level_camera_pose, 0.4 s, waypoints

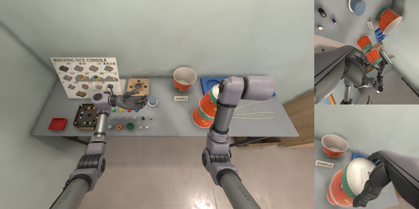R 329 488 318, 1 100 2, 39 -2 92, 96, tips 15 -20 119, 27 112 121, 5 113 122, -16 110 119, -40 103 103. L -82 512 328, 80 -60 0, -60 -80 0, 46, tips 15 -17 125, 23 -78 126, 5 -79 125, -13 -77 122, -34 -77 110. Base. Head 0 62. Camera 1596, 0 88 47, 100 0 0
R582622329501600502539498592096t500500500i500500500m500500500r500500500l500500500 L479628332580440500440420500046t500500500i500500500m500500500r500500500l500500500 B500500500 E500500

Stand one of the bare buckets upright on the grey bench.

R580620329498600510493490599096t500507502i500492503m499493502l501499501 L480629332580440500440420500044t499500499i500502500m500501500
